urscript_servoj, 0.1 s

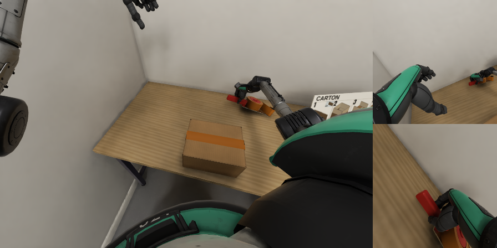R joints 38 45 -10 43 48 -49 -12, 554 -598 870, -1 -1 -100, 96 -29 -1, 16, tips 16 30 124, 19 62 126, 5 60 124, -12 58 120, -27 55 109. L joints 85 1 -36 59 69 -73 11, 587 -116 1322, -6 -50 -86, -74 60 -29, 85, tips 15 3 124, 21 -97 125, 4 -97 125, -12 -97 122, -27 -96 106. Torso joints 348. Base. Camera 87 -30 1401, 59 -26 -77, -39 -92 1
servoj([0.6650, 0.7783, -0.1672, 0.7536, 0.8315, -0.8566, -0.2073]) # right
rq_move(213) # right
set_thumb([0.016, 0.030, 0.124]) # right
set_index([0.019, 0.062, 0.126]) # right
set_middle([0.005, 0.060, 0.124]) # right
set_ring([-0.012, 0.058, 0.120]) # right
set_little([-0.027, 0.055, 0.109]) # right
servoj([1.4917, 0.0106, -0.6243, 1.0341, 1.1990, -1.2792, 0.1852]) # left
rq_move(29) # left
set_thumb([0.015, 0.003, 0.124]) # left
set_index([0.021, -0.097, 0.125]) # left
set_middle([0.004, -0.097, 0.125]) # left
set_ring([-0.012, -0.097, 0.122]) # left
set_little([-0.027, -0.096, 0.106]) # left
set_torso([0.348])
set_base([0.000, 0.000, 0.0000])

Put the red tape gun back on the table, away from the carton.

servoj([0.6921, 0.7344, -0.1608, 0.6245, 0.8603, -0.7654, -0.3040]) # right
rq_move(253) # right
set_thumb([0.018, 0.071, 0.104]) # right
set_index([0.019, 0.033, 0.113]) # right
set_middle([0.005, 0.046, 0.118]) # right
set_ring([-0.012, 0.057, 0.120]) # right
set_little([-0.027, 0.054, 0.109]) # right
servoj([1.4912, 0.0111, -0.6245, 1.0367, 1.1988, -1.2797, 0.1869]) # left
rq_move(30) # left
set_little([-0.028, -0.098, 0.106]) # left
set_base([0.000, 0.000, 0.0002])
